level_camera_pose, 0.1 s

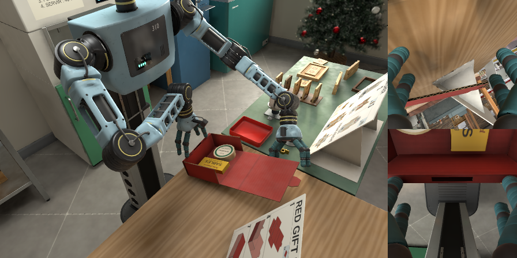R -46 681 721, 14 99 -9, -57 0 -83, 112, tips 19 -64 130, 19 64 131, -19 63 131, -19 -63 131. L 294 692 610, -6 68 -73, 73 -47 -50, 98, tips 18 58 131, 19 -57 131, -19 -57 131, -19 57 131. Base. Camera 1578, -4 65 76, 100 6 0
R488670430514599491443500417112t500500500i500500500m500500500r500500500 L574673402494568427573453450098t500500500i500500500m500500500r500500500 B500500500

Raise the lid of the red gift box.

R489671430509599494443501418097t500503501i500493502 L573672403491569428574456449098
